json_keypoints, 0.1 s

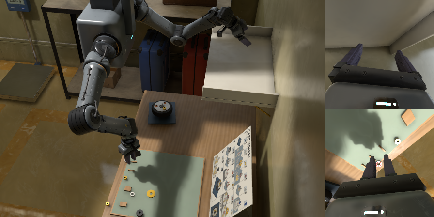R 157 -371 84, 0 0 -100, -59 -81 0, 25. L 662 243 462, 59 38 -71, -22 93 31, 94. Base. Camera 529 -1406 1459, -14 71 -69, 98 18 -2
{"right": {"points": [157.5, -370.5, 204.3, 170.4, -352.4, 84.2, 144.0, -388.6, 84.3]}, "left": {"points": [590.8, 197.6, 547.2, 649.7, 295.7, 479.6, 674.4, 190.2, 444.2]}, "base": [0.0, 0.0, 0.000]}

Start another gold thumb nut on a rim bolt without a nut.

{"right": {"points": [147.3, -412.4, 201.1, 159.8, -394.4, 81.1, 135.5, -432.0, 81.2]}, "left": {"points": [591.3, 198.0, 547.4, 650.1, 296.2, 480.0, 674.9, 190.8, 444.4]}, "base": [0.0, 0.1, 0.000]}
